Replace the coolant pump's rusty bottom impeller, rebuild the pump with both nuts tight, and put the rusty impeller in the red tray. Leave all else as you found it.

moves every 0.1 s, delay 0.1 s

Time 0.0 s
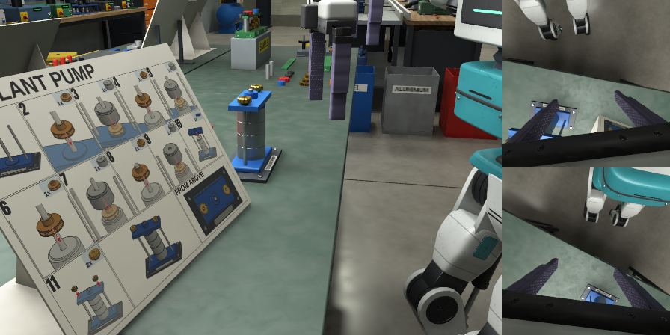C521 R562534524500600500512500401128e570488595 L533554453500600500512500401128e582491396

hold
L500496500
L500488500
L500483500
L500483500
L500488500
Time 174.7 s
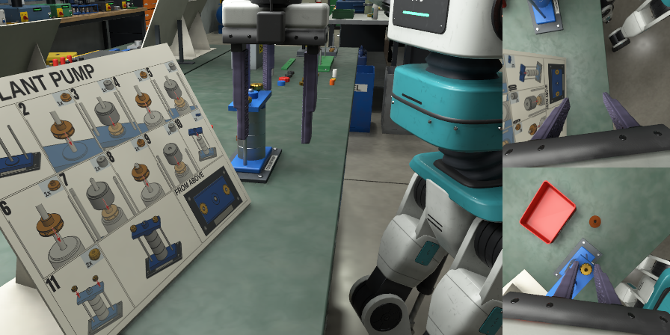C521 R505556502500600500594500533035e527478573 L509553409500600500598500478076e572490367

R500500500500466500500
R500500500500450500500
R500500500500446500500e496509502
R500500500500445500500
R500500500500445500500
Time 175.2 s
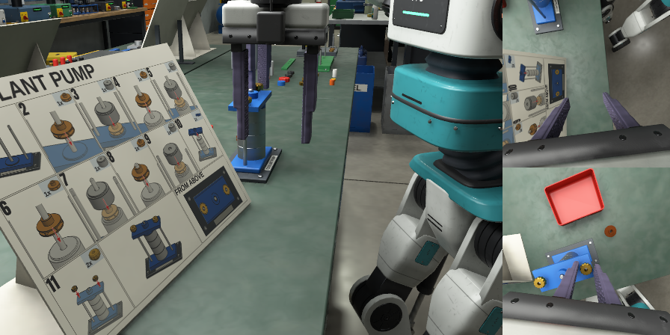C521 R505556502500600500546500589035e525482574 L509553409500600500598500478076e572490367

R500500500500445501500
R500500500500446500500e498506501
R500500500500446500500
R500500500500445500500
R500500500500445500500
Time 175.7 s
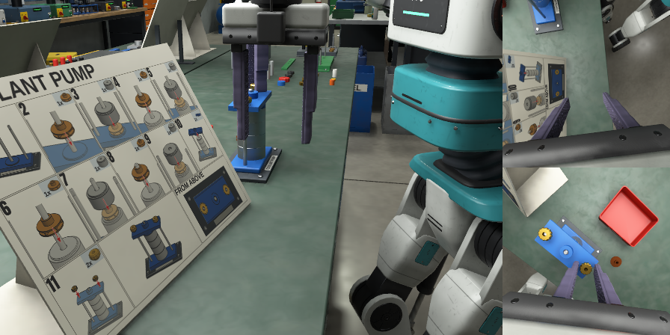C521 R505556502500600500446500584035e523487575 L509553409500600500598500478076e572490367

R500501500500445500500
R500501500500445500500
R500500501500446500500e499505501
R500500500500446500500
R500500500500445500500
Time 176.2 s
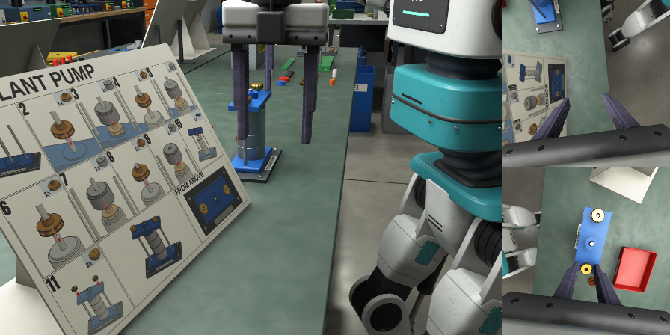C521 R505556503500600500400500496035e522492575 L509553409500600500598500478076e572490367

R500500500500445500500
R500500500500446500500
R500500500500445500500e499504501
R500500500500445500500
R500500500500446500500
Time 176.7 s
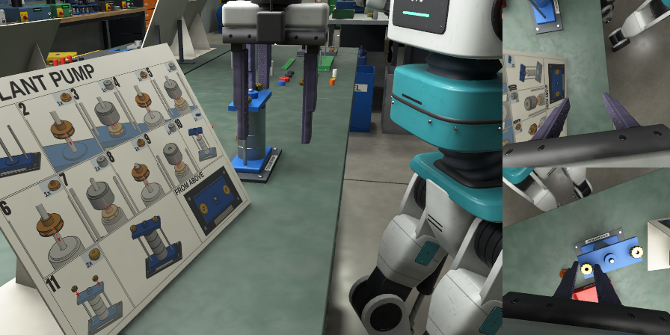C521 R505556503500600500453500412035e521496575 L509553409500600500598500478076e572490367

R500500500500446500500
R500500500500445500500
R500500500500445500500e499503499
R500500500500458500500
R500500500500480500500
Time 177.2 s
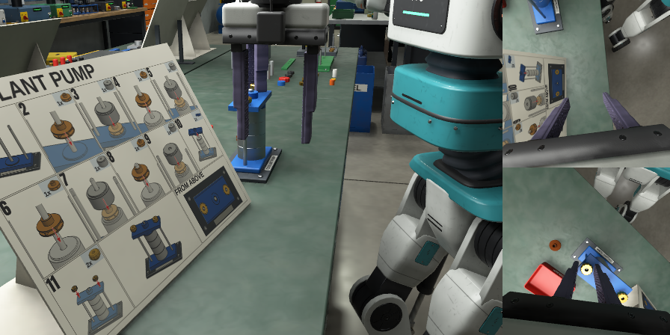C521 R505556502500600500551500414035e520499575 L509553409500600500598500478076e572490367

hold
hold
R500500500500500501465
hold
hold
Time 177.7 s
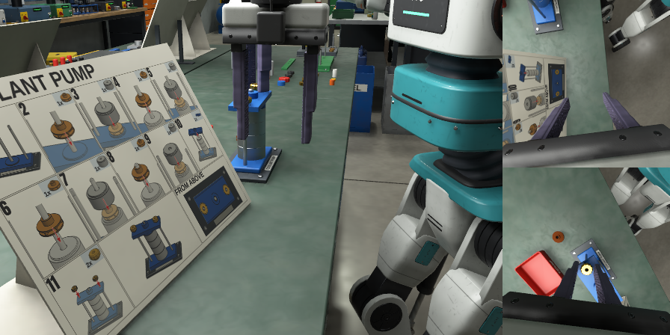C521 R505556502500600500559500419035e520499575 L509553409500600500598500478076e572490367

hold
hold
hold
R500500501501504500500
R500500501501523500500
